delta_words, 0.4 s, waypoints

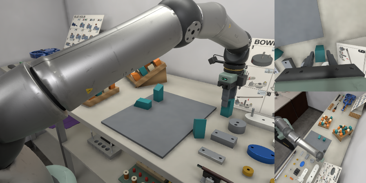R 333 346 651, 1 100 0, 77 -1 64, 42. Base. Camera 406, -2 41 91, 100 4 0

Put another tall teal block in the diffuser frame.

R left 1 up 7 close 42 B500500500
